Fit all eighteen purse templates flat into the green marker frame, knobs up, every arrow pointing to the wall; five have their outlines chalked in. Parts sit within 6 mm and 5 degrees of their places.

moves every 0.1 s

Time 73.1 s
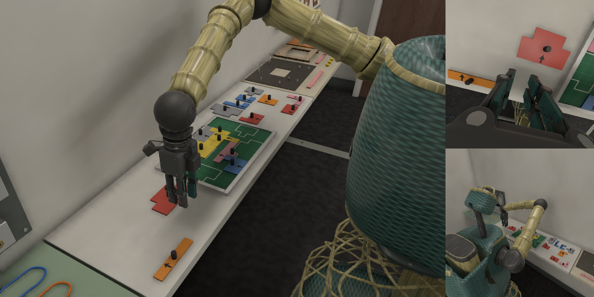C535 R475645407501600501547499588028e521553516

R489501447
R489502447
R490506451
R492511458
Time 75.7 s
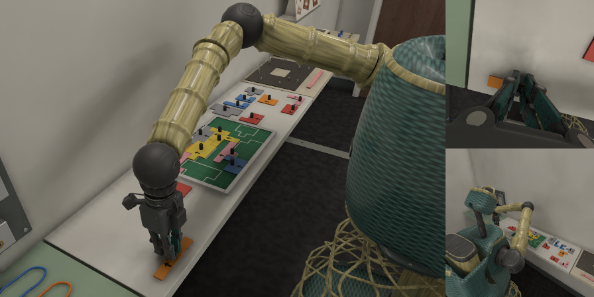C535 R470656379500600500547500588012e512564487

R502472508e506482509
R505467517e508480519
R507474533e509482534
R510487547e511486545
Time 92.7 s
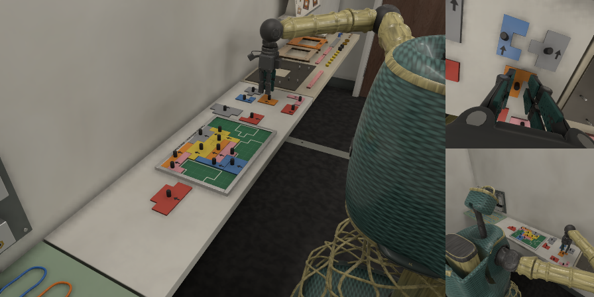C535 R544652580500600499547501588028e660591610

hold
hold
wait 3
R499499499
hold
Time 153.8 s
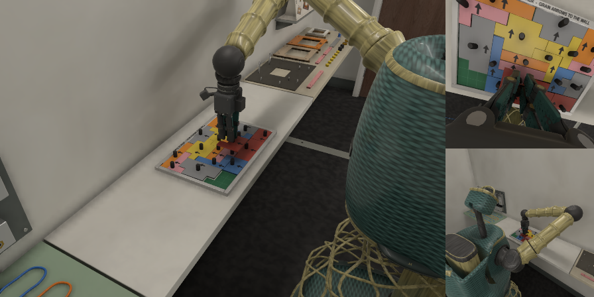C535 R503644475501600501547499588012e563546574

R483501447
R483502447
R485505453
R488509462
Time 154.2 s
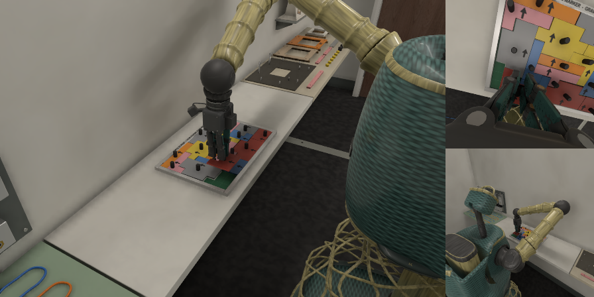C535 R497645456501600501547498588012e546544556

R492510474
R495508487
R498505496
R500503499
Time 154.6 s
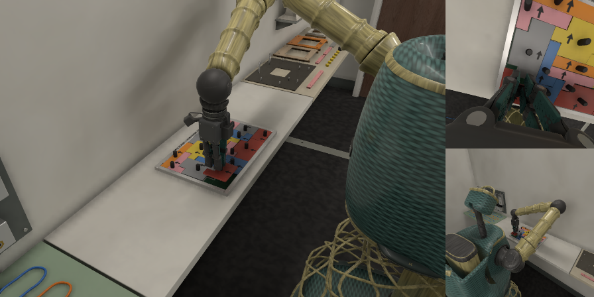C535 R495648449501600501547499588012e540546550

hold
hold
hold
hold
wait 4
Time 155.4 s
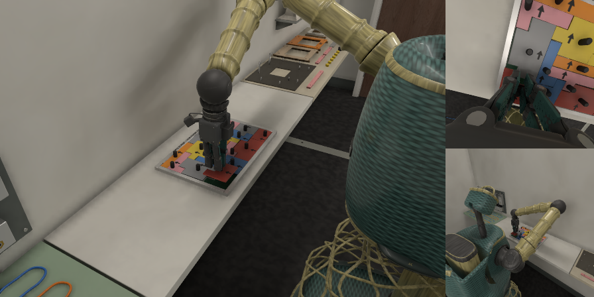C535 R495649448500600500547499588012e540546550

R500508501
R499515501500499500500
R499515501
R500510500
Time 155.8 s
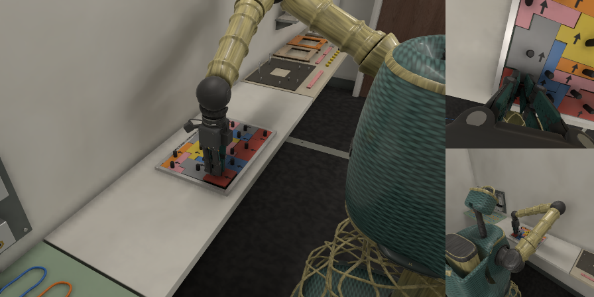C535 R495654449501600500546499589012e539549550

R501507500
R500505500
R500504500
hold
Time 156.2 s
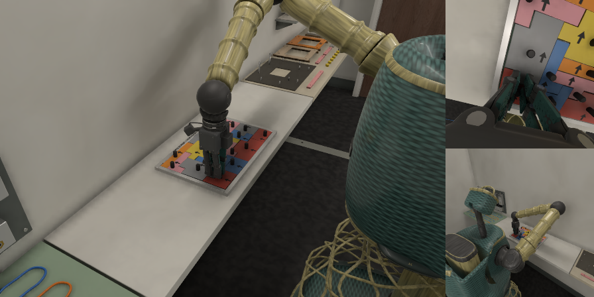C535 R495656449500600500546499589012e538550550

R500501499
hold
R500501500
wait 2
R500501500500500500515
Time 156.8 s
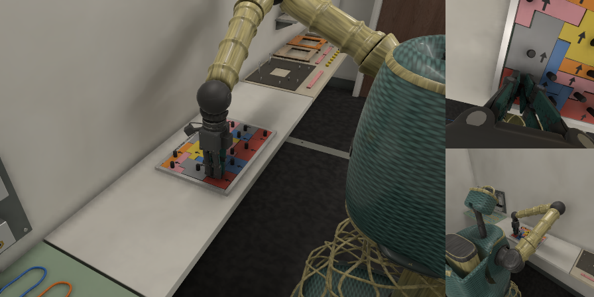C535 R495656449500600500546499589012e538550550

R500501500500500500509
hold
hold
R500496499500500500507
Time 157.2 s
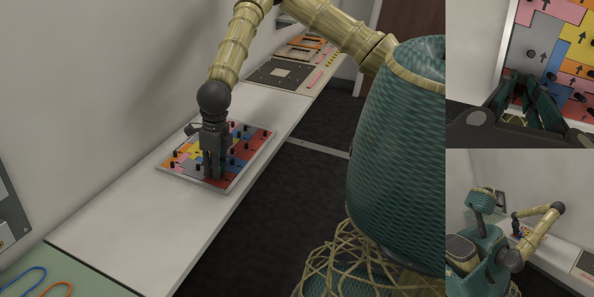C535 R495656449500600500546499589021e538550550

R500488500
R500478500
R499468501
R494462503
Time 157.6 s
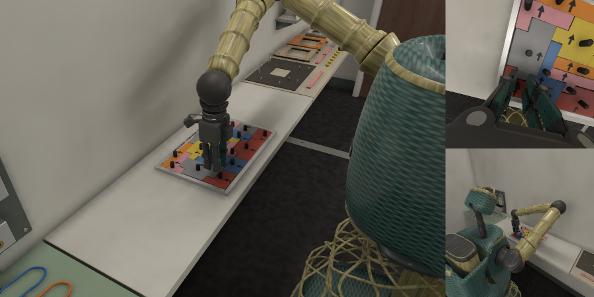C535 R495648449500600500546500589021e541546551

R487460507
R482461510
R481467510
R483475508
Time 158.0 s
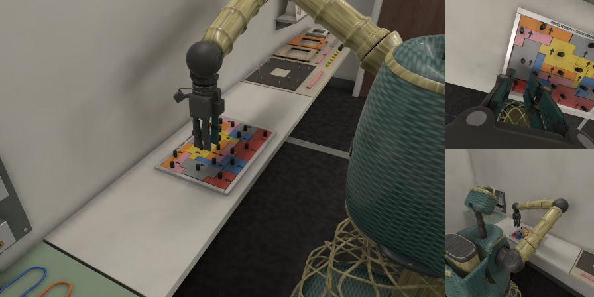C535 R489633452500600500546500589028e546541553

R487483506
R493491504
hold
hold
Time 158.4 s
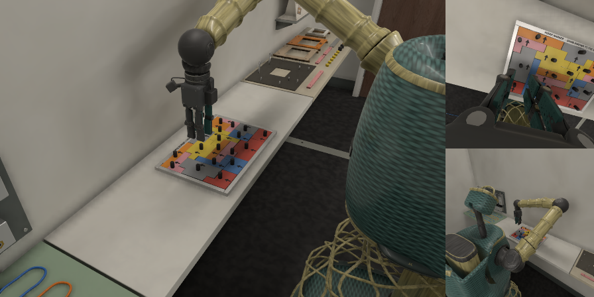C535 R484626454501600500546500589028e546540553

hold
hold
hold
hold
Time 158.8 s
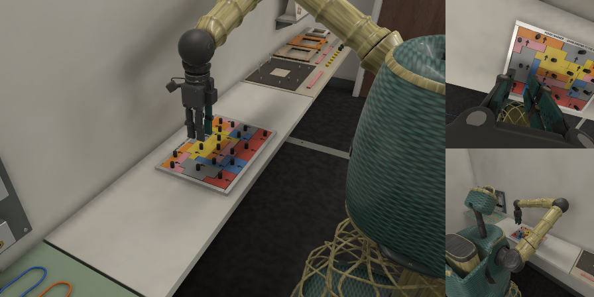C535 R484627454500600500546499589028e546540553

hold
hold
hold
hold
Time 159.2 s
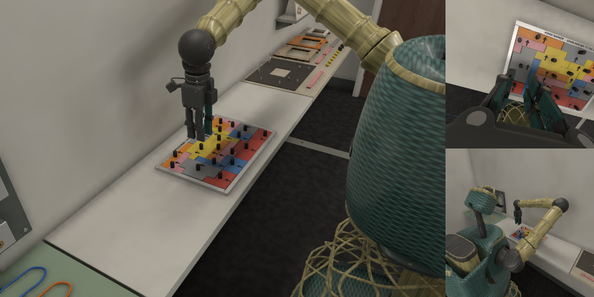C535 R484627454500600500546499589028e546540553

done
